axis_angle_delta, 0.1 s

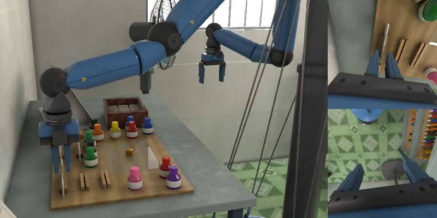R 390 -216 120, 0 0 -100, 54 84 0, 94. L 322 735 67, 0 0 -100, -65 -76 0, 19. Base. Camera -396 1317 496, 54 -79 -29, -82 -57 1

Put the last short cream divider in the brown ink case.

right position: 0.0 0.0 0.0
left position: 0.0 0.0 -0.8; rotation: 0.91 -0.40 -0.10 0.1
base: 0.0 0.0 0.0
